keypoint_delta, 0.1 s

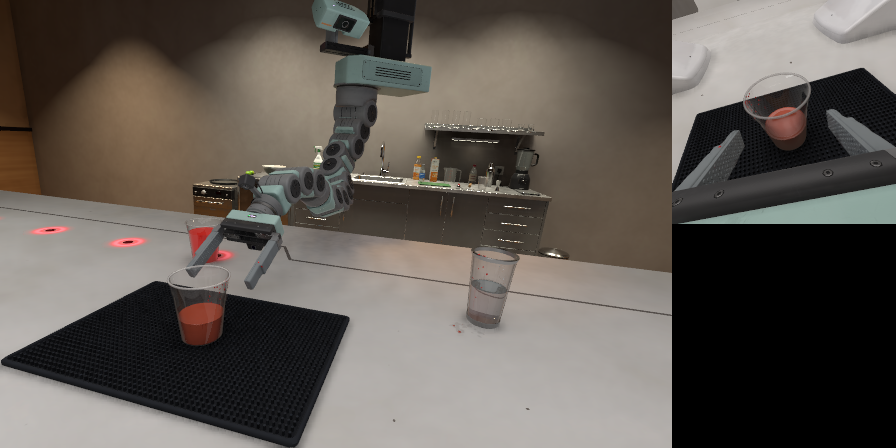R -188 244 550, -27 50 -82, -95 0 31, 110. Base. Camera 1262, 1 25 97, 100 -6 0

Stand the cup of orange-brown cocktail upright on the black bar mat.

R511477526498500501499500502 B500500500
